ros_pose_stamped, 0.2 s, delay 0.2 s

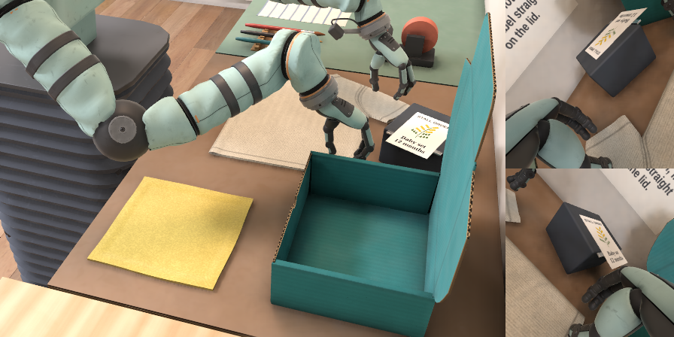R 589 -99 42, -1 0 -100, 100 0 -1, 29, tips 12 18 104, 18 60 106, 3 60 106. L 637 121 47, -1 0 -100, -95 32 1, 34, tips 13 -16 105, 18 -63 105, 4 -63 105. Base. Camera 657 -894 642, -22 74 -63, 96 28 0
right_pose: {position: {x: 0.5888, y: -0.0987, z: 0.0425}, orientation: {x: -0.708, y: -0.707, z: 0.002, w: 0.002}}
right_gripper: {position: 0.0293}
right_thumb: {thumb_x: 0.0124, thumb_y: 0.0185, thumb_z: 0.1043}
right_index: {index_x: 0.0177, index_y: 0.0603, index_z: 0.1055}
right_middle: {middle_x: 0.0035, middle_y: 0.0605, middle_z: 0.1055}
left_pose: {position: {x: 0.6369, y: 0.1207, z: 0.0467}, orientation: {x: 0.585, y: -0.811, z: -0.002, w: 0.004}}
left_gripper: {position: 0.0338}
left_thumb: {thumb_x: 0.0126, thumb_y: -0.0162, thumb_z: 0.1045}
left_index: {index_x: 0.0177, index_y: -0.0625, index_z: 0.1054}
left_middle: {middle_x: 0.0035, middle_y: -0.0628, middle_z: 0.1049}
base: {forward: 0.0000, left: 0.0000, turn_left: 0.000}

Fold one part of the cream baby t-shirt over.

right_pose: {position: {x: 0.5980, y: -0.1005, z: 0.0307}, orientation: {x: -0.708, y: -0.707, z: 0.000, w: 0.002}}
right_gripper: {position: 0.0290}
right_thumb: {thumb_x: 0.0123, thumb_y: 0.0188, thumb_z: 0.1045}
right_index: {index_x: 0.0177, index_y: 0.0605, index_z: 0.1058}
right_middle: {middle_x: 0.0035, middle_y: 0.0596, middle_z: 0.1048}
left_pose: {position: {x: 0.6541, y: 0.1090, z: 0.0328}, orientation: {x: 0.576, y: -0.817, z: 0.001, w: 0.000}}
left_gripper: {position: 0.0339}
left_thumb: {thumb_x: 0.0124, thumb_y: -0.0161, thumb_z: 0.1049}
left_index: {index_x: 0.0177, index_y: -0.0624, index_z: 0.1056}
left_middle: {middle_x: 0.0035, middle_y: -0.0629, middle_z: 0.1048}
base: {forward: -0.0001, left: 0.0000, turn_left: 0.000}
